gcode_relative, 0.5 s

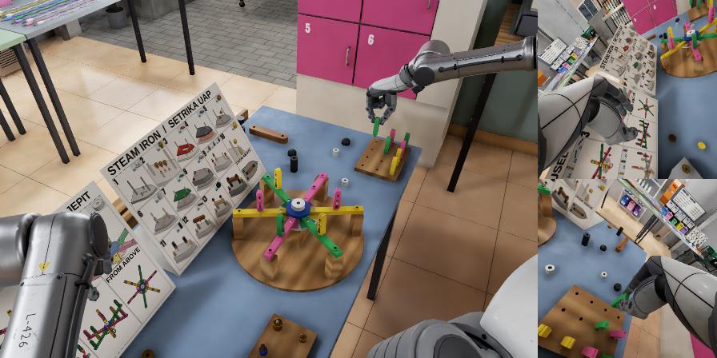R 778 -288 124, 0 0 -100, 83 55 0, 0, tips 17 38 134, 17 60 135, 7 49 68, -11 46 60. L 484 532 244, 0 0 -100, -92 40 0, 32, tips 15 -27 134, 25 -75 135, 7 -75 135, -11 -44 71. Base. Camera -8 464 804, 68 -34 -66, -46 -89 -2

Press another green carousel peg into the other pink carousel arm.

T1 G91 G1 X-25.3 Y57.1 Z56.4 A0.0 B-0.2 C-0.7 S0.0
T2 G91 G1 X-0.4 Y0.3 Z0.1 A0.0 B0.0 C0.0 S32.1
